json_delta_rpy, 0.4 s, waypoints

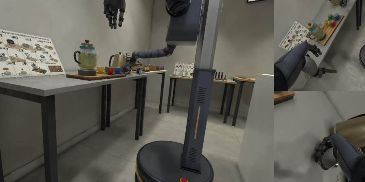R 553 -357 799, -3 -18 -98, 99 -15 0, 0, tips 18 36 106, 20 54 108, 7 44 68, -10 41 61, -22 40 56. L 301 381 1090, 0 0 -100, -82 58 0, 47, tips 15 -16 125, 23 -77 125, 6 -77 126, -10 -40 66, -21 -39 59. Base. Camera -29 1023 931, 31 -93 -19, -94 -33 7

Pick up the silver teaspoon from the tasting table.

{"right": {"position": {"x": 0.1, "y": 0.0, "z": 3.9}, "rotation": {"roll": 0.4, "pitch": -0.1, "yaw": 0.8}, "thumb": {"thumb_x": 0.9, "thumb_y": 2.9, "thumb_z": -0.8}, "index": {"index_x": 0.0, "index_y": -4.0, "index_z": -2.0}, "middle": {"middle_x": 0.0, "middle_y": 0.0, "middle_z": -0.1}, "ring": {"ring_x": 0.8, "ring_y": -0.6, "ring_z": 0.4}, "little": {"little_x": 0.3, "little_y": 0.0, "little_z": 0.0}}, "left": {"position": {"x": -0.1, "y": 0.0, "z": 0.1}, "rotation": {"roll": 0.1, "pitch": -0.3, "yaw": -0.4}, "thumb": {"thumb_x": 0.0, "thumb_y": -0.1, "thumb_z": 0.0}, "index": {"index_x": -0.1, "index_y": -0.8, "index_z": 0.7}, "middle": {"middle_x": 0.0, "middle_y": -0.1, "middle_z": 0.0}, "ring": {"ring_x": -0.1, "ring_y": -1.0, "ring_z": -0.7}, "little": {"little_x": -0.6, "little_y": -0.1, "little_z": -0.6}}}
